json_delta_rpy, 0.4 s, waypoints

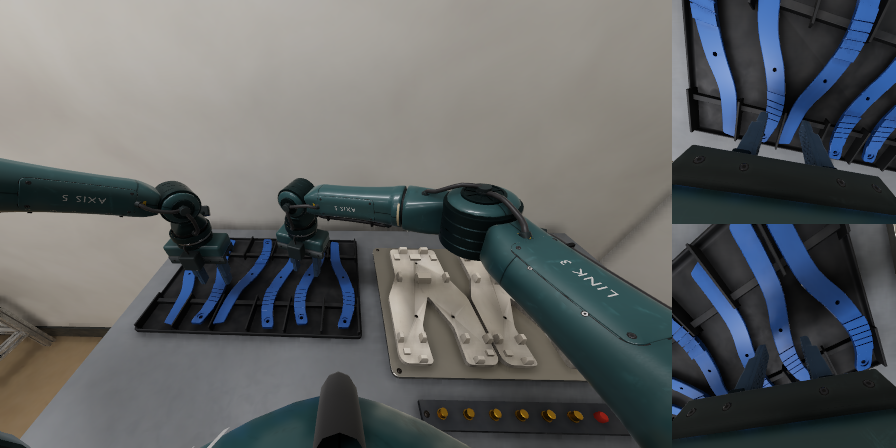R 491 79 924, 0 0 -100, -32 -95 0, 45. L 445 285 942, 0 0 -100, 0 -100 0, 45. Base. Camera 115 1 1363, 79 1 -62, 1 -100 0

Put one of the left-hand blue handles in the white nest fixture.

{"right": {"position": {"x": 5.9, "y": 1.1, "z": -38.0}, "rotation": {"roll": 0.0, "pitch": -0.1, "yaw": 0.3}}, "left": {"position": {"x": 0.1, "y": 0.0, "z": -0.1}}}
